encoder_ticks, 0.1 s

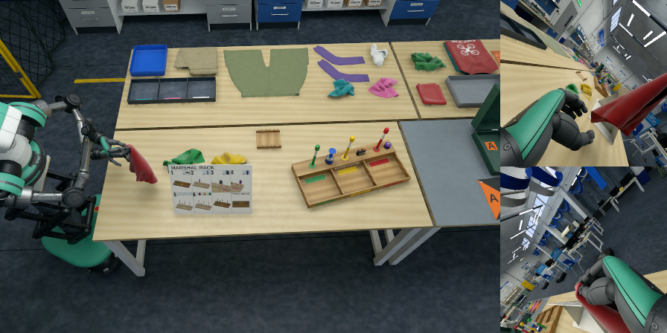R joints 61 -4 -52 95 -50 -110 141, 584 -32 394, 99 -4 -9, -4 -100 0, 0, tips 14 45 123, 21 51 126, 3 46 125, -12 47 122, -28 49 110. L joints 47 54 -86 127 136 66 4, 477 67 141, 68 -72 -13, -73 -69 -1, 36, tips 15 -21 124, 21 -72 125, 4 -73 125, -12 -73 122, -28 -75 109. Torso joints 259. Base. Camera 1069 -1027 1725, 5 53 -84, 100 -9 0
2739,2007,1454,3128,1478,792,3650,0,14,45,123,21,51,126,3,46,125,-12,47,122,-28,49,110,2580,2665,1074,3492,3598,2800,2097,36,15,-21,124,21,-72,125,4,-73,125,-12,-73,122,-28,-75,109,259,0,0,2048

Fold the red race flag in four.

2739,2007,1453,3128,1477,792,3651,0,20,77,104,19,28,114,5,37,119,-12,48,122,-27,49,110,2560,2600,1073,3460,3575,2871,2097,36,15,-22,124,21,-72,125,4,-73,125,-12,-73,122,-28,-75,109,259,0,0,2048
